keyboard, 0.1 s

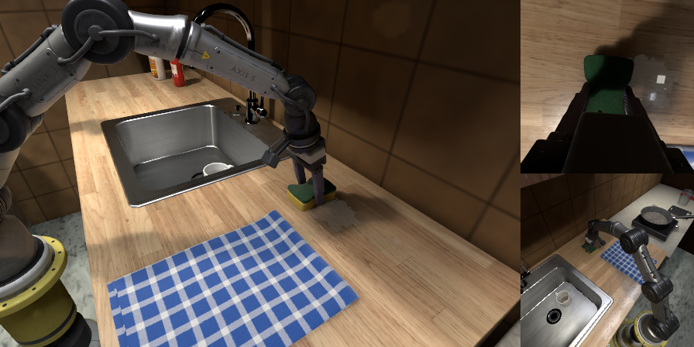R 114 391 510, 22 97 14, 52 0 -85, 48. Camera 1320, 0 56 83, 100 0 0

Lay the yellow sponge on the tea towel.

> d3 s5 x1
